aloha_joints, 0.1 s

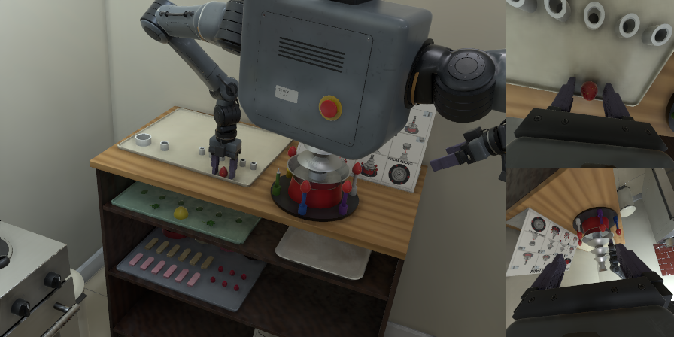R joints -53 116 19 126 -8 21 60, 376 -182 269, 7 76 -64, -100 9 0, 94. L joints 61 78 -112 104 -42 -17 -57, 279 458 19, 0 0 -100, 23 -97 0, 52. Torso joints 609. Base. Camera -896 -429 861, 73 48 -49, 58 -81 7
[1.062, 1.362, -1.947, 1.821, -0.731, -0.291, -0.989, 0.55, -0.925, 2.030, 0.324, 2.195, -0.147, 0.366, 1.043, 1.00, 0.609, 0.000, 0.000, 0.000]

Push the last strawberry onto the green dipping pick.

[1.058, 1.360, -1.949, 1.818, -0.724, -0.291, -0.992, 0.49, -0.926, 2.030, 0.324, 2.195, -0.147, 0.366, 1.043, 1.00, 0.609, 0.000, 0.000, 0.000]
